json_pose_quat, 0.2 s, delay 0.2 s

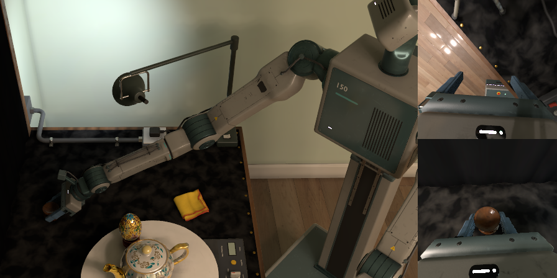R 731 -709 23, 59 -49 -64, -64 -77 0, 52. L 724 239 96, 0 0 -100, 0 -100 0, 110. Camera 1374 432 1543, -57 -45 -69, -66 75 6
{"right": {"position": [0.731, -0.709, 0.023], "rotation": [0.144, 0.852, -0.311, 0.397], "gripper": 0.052}, "left": {"position": [0.724, 0.239, 0.096], "rotation": [0.001, -1.000, -0.001, 0.001], "gripper": 0.110}}

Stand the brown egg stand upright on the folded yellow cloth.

{"right": {"position": [0.710, -0.685, 0.072], "gripper": 0.049}, "left": {"rotation": [0.001, -1.000, -0.001, 0.000]}}
